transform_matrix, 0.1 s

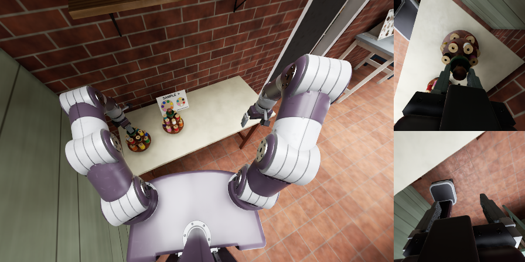R 386 -340 1132, 0 0 -100, 0 -100 0, 94. L 495 371 1013, 1 -1 -100, 74 67 0, 41. Base. Camera 10 -6 1741, 51 -5 -86, -10 -100 0
right matrix: 1.000 0.000 -0.002 0.386 0.000 -1.000 0.000 -0.340 -0.002 0.000 -1.000 1.132; gripper: 0.094
left matrix: -0.674 0.739 0.013 0.495 0.739 0.674 -0.014 0.371 -0.019 0.000 -1.000 1.013; gripper: 0.041
base: 0.000 0.000 0.000

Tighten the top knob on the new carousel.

left matrix: -0.950 0.311 0.016 0.496 0.311 0.950 0.003 0.371 -0.014 0.007 -1.000 1.013
